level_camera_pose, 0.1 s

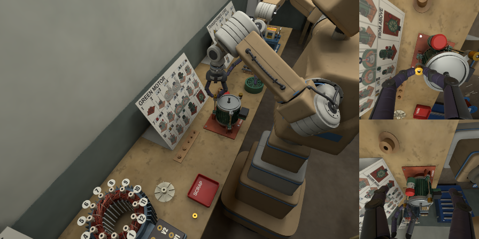R 255 681 845, -30 84 -45, 83 0 -56, 126, tips 0 -75 146, 0 74 147. L 111 689 734, 0 100 0, 98 0 -22, 12, tips 0 14 146, 0 -14 146. Base. Camera 862, -7 76 65, 100 9 0
R564670461470584455583500444126t500500500i500500500 L528672434500600500598500478012t500500500i500500500 B500500500

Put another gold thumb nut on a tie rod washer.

Ri500499500 L528672434500600501598500478000t500495498i500508497
